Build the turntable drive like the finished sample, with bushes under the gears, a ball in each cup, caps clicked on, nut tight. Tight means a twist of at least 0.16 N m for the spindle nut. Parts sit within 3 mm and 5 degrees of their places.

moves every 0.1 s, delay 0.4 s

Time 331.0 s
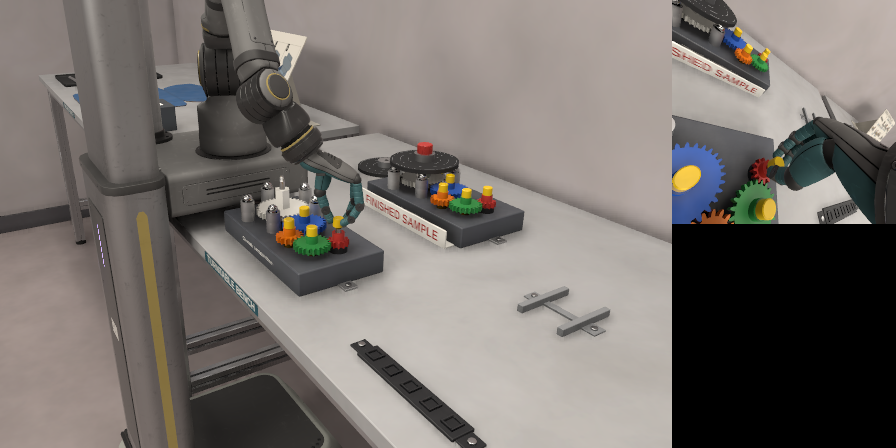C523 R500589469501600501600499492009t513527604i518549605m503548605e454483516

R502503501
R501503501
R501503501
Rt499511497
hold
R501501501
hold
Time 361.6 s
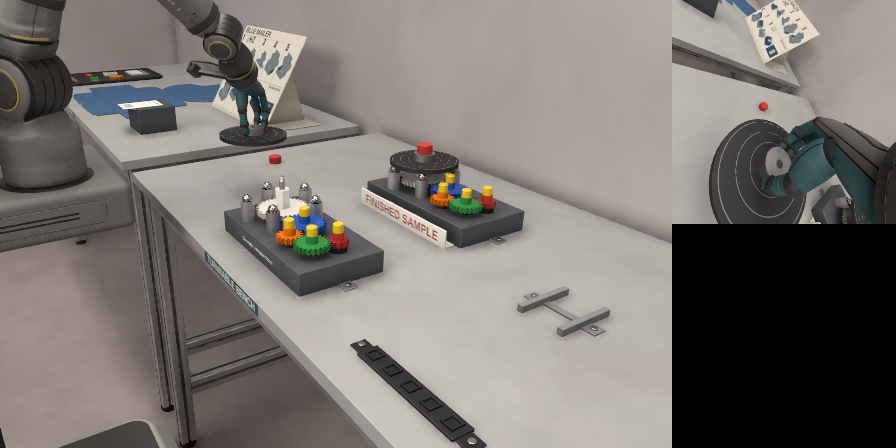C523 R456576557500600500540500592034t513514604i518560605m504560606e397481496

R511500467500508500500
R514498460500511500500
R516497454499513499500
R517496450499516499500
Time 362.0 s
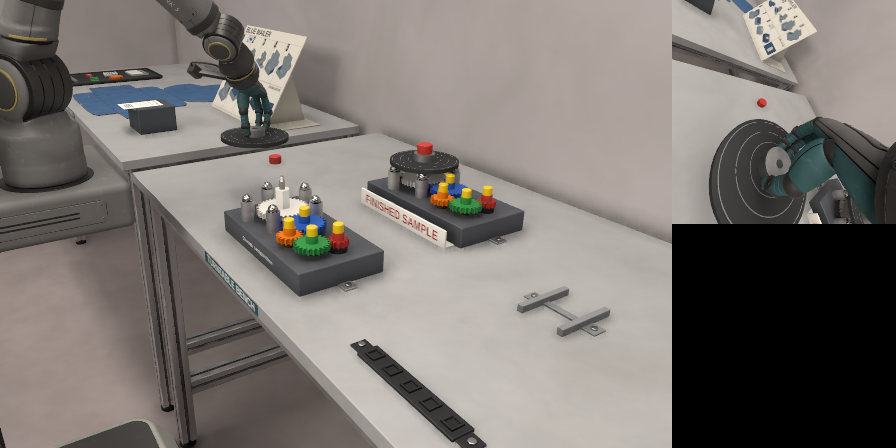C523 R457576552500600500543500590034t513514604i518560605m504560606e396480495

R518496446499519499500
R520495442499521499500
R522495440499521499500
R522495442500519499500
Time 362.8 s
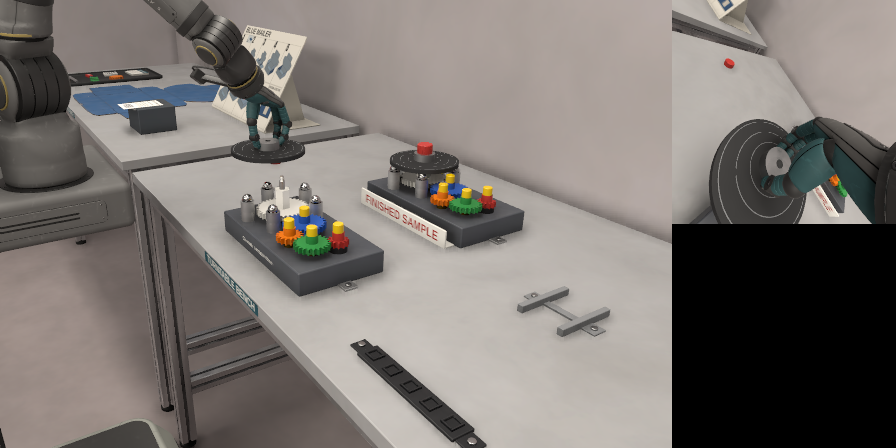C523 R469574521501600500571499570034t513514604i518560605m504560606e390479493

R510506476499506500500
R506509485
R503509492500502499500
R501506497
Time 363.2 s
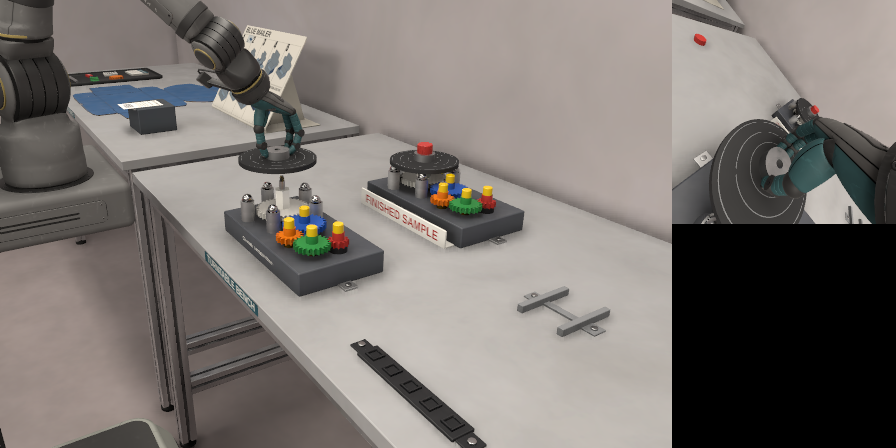C523 R474574507501600499580499560034t513514604i518560605m504560606e392480490

hold
hold
hold
hold
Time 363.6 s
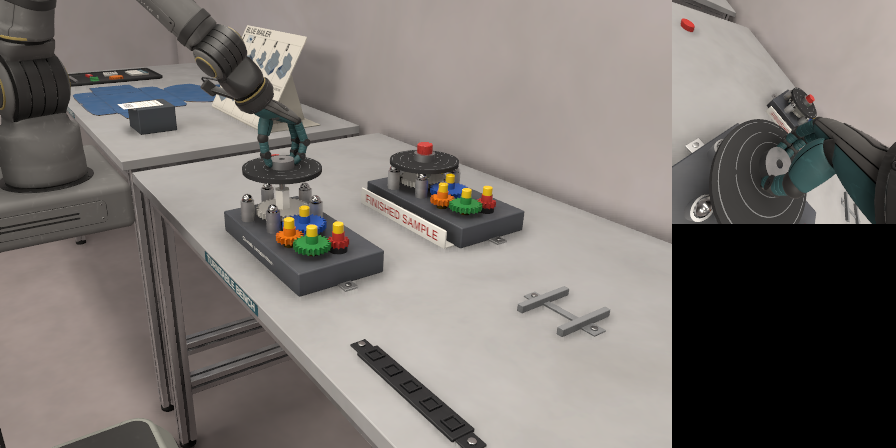C523 R476577503502600499582499557034t513514604i518560605m504560606e394481487

R500501501
R500503501t501518496i499492498m500490496
R499505501
R499505500
R499505500
R499505500
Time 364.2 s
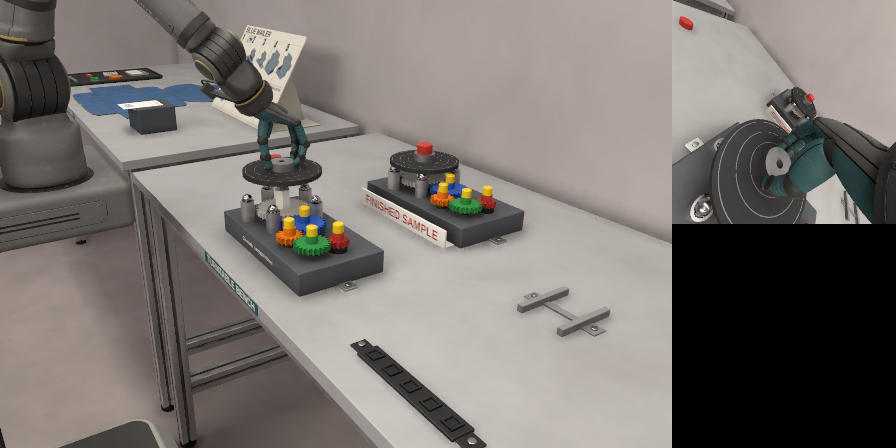C523 R476577503502600499582499557034t513514604i518560605m504560606e394481487

R500504500
hold
hold
hold
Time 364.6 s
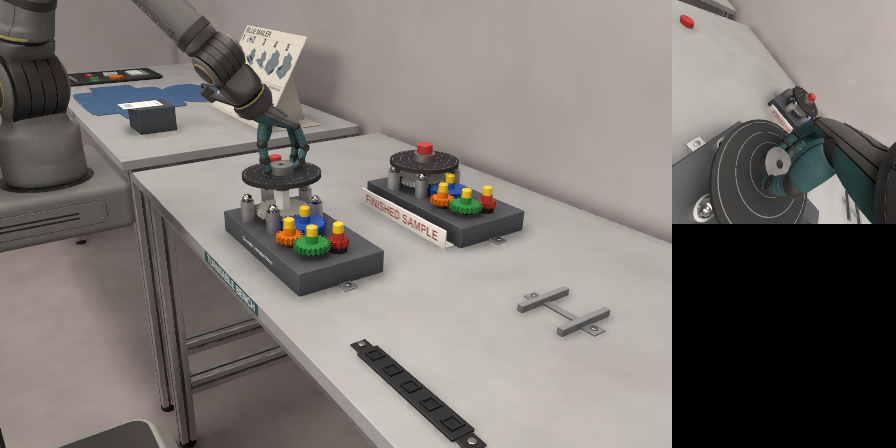C523 R475579503502600499582499557034t514513604i518560605m503559605e395481486

hold
R500500500
R500501499
R500503499
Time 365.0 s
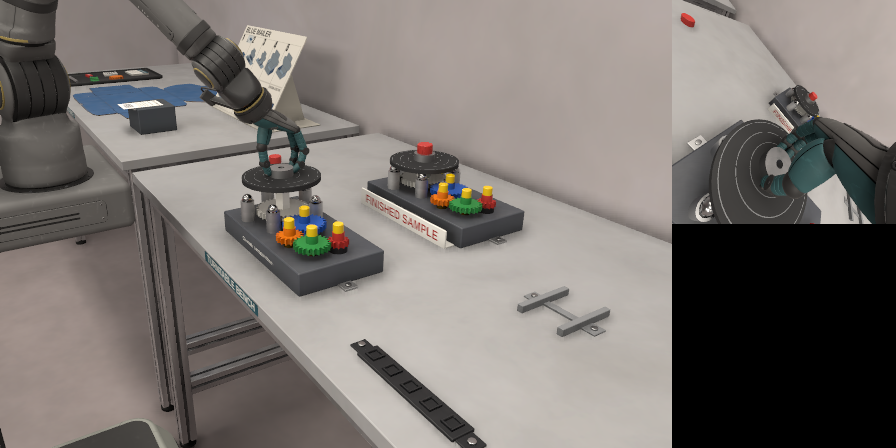C523 R475580503502600499582499557034t514513604i518560605m503559605e396481486

R501504499
R501504500
R501504500
R501504501
R500504500t499518497
R500504500
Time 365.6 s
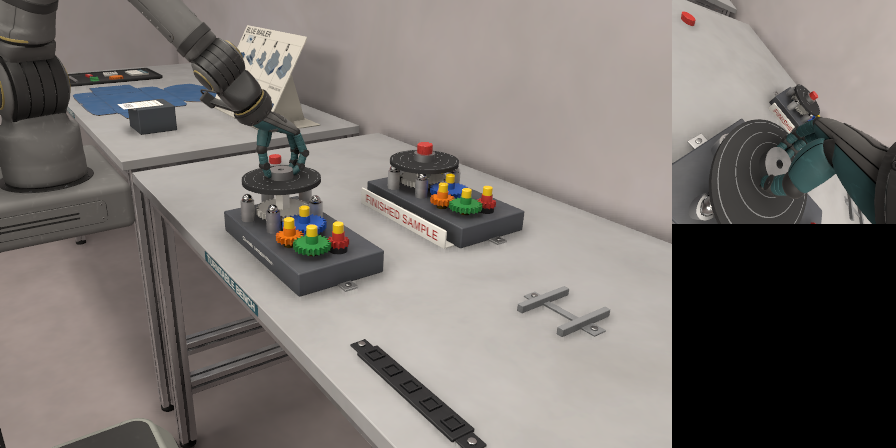C523 R475581503502600499582499557034t514513604i518560605m503559605e396482485

R500504500
R500504500
R500504500
R500504500
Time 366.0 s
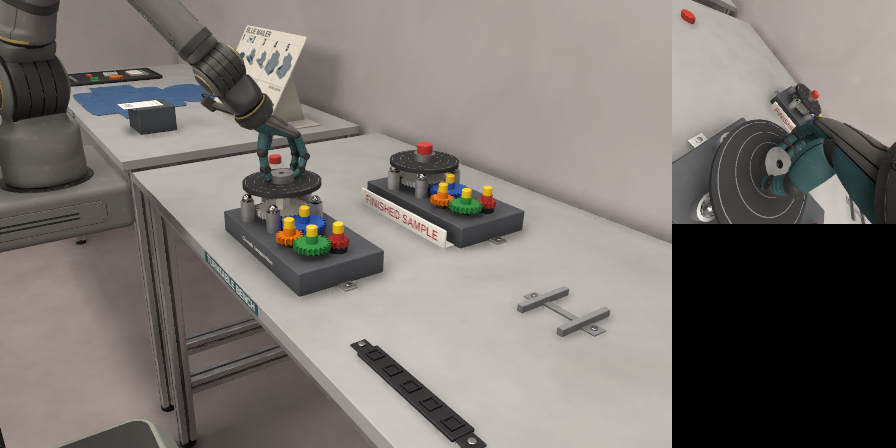C523 R475583503502600499582499557034t513513604i518560605m503559605e397482484

R500504500
R500504500
R500504500
R500504500
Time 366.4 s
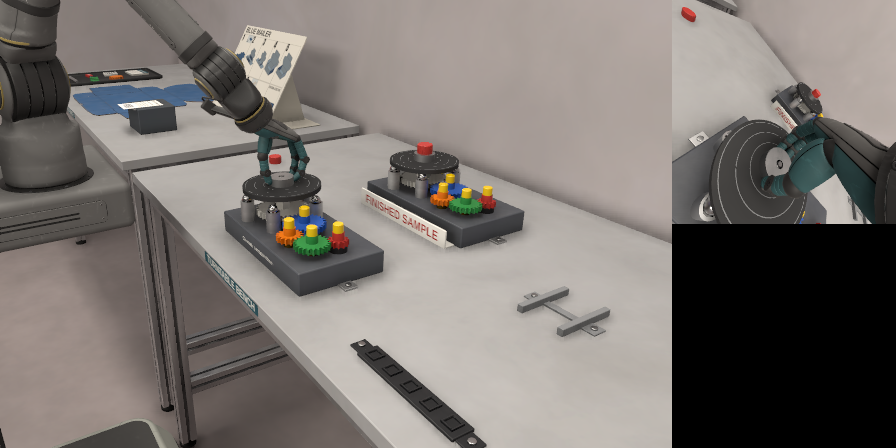C523 R475584503502600499582499557034t513513605i518560605m503559605e398483483

R501503500
R501502500
R500499500
hold
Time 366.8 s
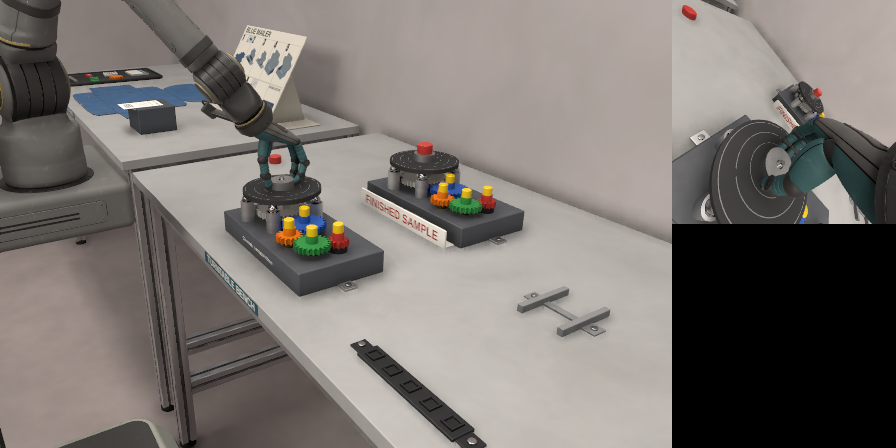C523 R475586503502600499582499557034t513513605i518560605m503560605e399483482

hold
hold
hold
hold
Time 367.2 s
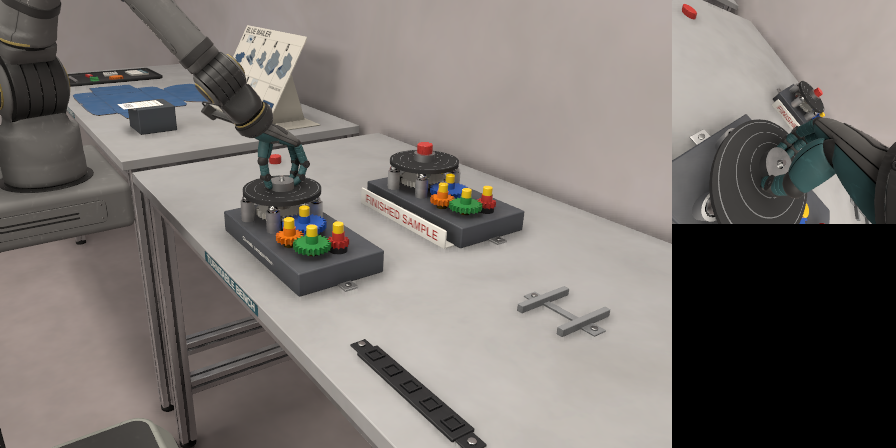C523 R475586503502600499582499557034t513513605i518560605m503560605e399483482

R500500500t500515498i499494499m501492498
Rt500506499i500498499m500497499
R501501500t500499500i500501500m500501500
Ri500501500
Rt500498500i500501500m500501500
Rt500498500i500502500m500502500
Rt500495500i500505500m500506500
Rt500492500i500509501m500511500
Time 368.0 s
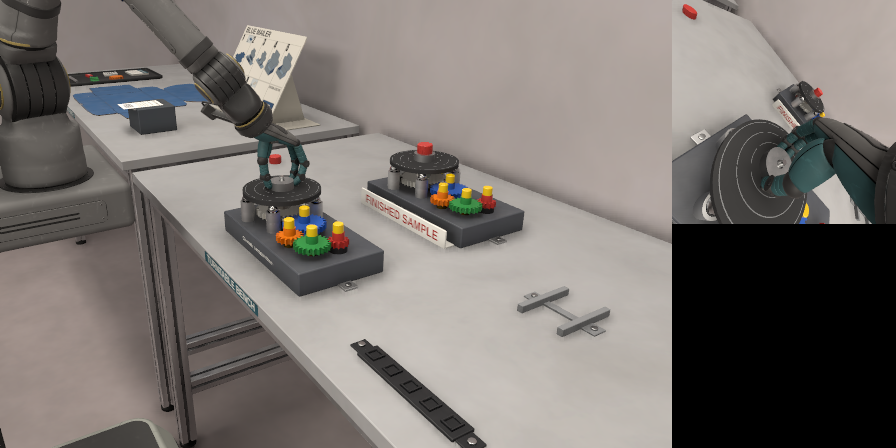C523 R475586503502600499582499557037t513512605i518562605m503561606e399484482

Rt500492500m500509500
R500500500t500494499i500505500m501506499
Rt499500500m501503500
Rt500503500
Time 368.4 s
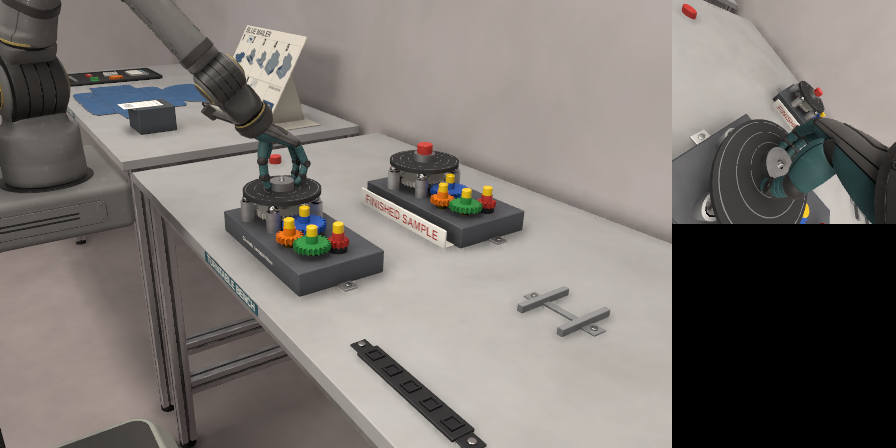C523 R475586503502600499582499557043t513509605i518565605m503565606e399484482

Rm500500501
Rm500499500
hold
hold
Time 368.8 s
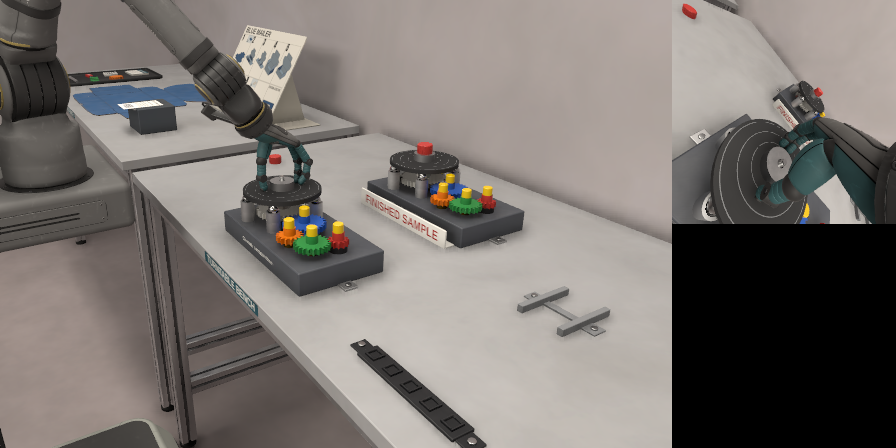C523 R475586503502600499582499557056t513503604i518571605m504573605e399484482

R501495500
R500490501
R500482504
R499477508
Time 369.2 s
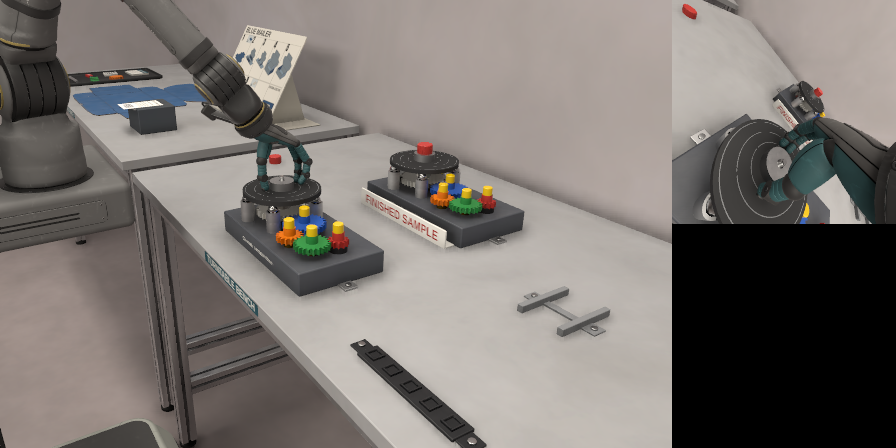C523 R475586503502600499582499557053t513506604i518572605m504572605e399484482

R498473519
R496473530500499500500
R495479543500496501500
R495487552500493501500
